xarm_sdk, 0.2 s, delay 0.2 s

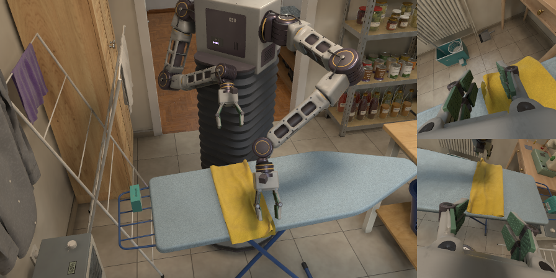R 346 185 1044, 56 47 -69, 64 -77 -1, 80. L 618 523 947, 51 43 -75, 65 -76 1, 51. Camera 1423 896 1917, -64 -49 -59, -59 81 -3
right.set_servo_cartesian([345.8, 184.7, 1044.1, -179.5, -46.6, 39.5])
right.set_gripper_position(609)
left.set_servo_cartesian([617.7, 522.9, 946.6, 179.6, -41.8, 40.6])
left.set_gripper_position(391)

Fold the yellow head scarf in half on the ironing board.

right.set_servo_cartesian([345.6, 184.9, 1043.8, -179.4, -46.6, 39.4])
left.set_servo_cartesian([601.6, 537.3, 956.3, 179.9, -43.6, 34.7])
left.set_gripper_position(543)
